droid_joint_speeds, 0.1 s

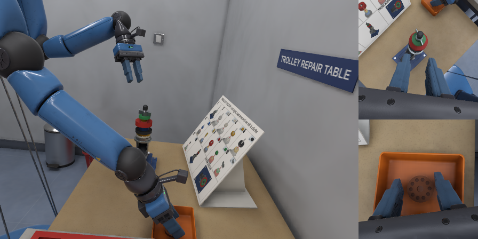R joints 18 18 39 26 -26 140, 579 -336 28, 57 1 -82, 2 -100 0, 53. L joints -9 2 118 29 -97 134, 475 46 330, 25 -52 -82, -90 -43 0, 28. Torso joints 845. Base. Camera 420 -837 499, 24 91 -33, 97 -22 12

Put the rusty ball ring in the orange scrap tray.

[0.01, -0.40, 1.09, -0.42, -0.65, 0.48, 0.43, 0.10, -0.03, 0.15, 0.05, -0.15, -0.02, 0.70, 0.000, 0.000, 0.000, 0.00]
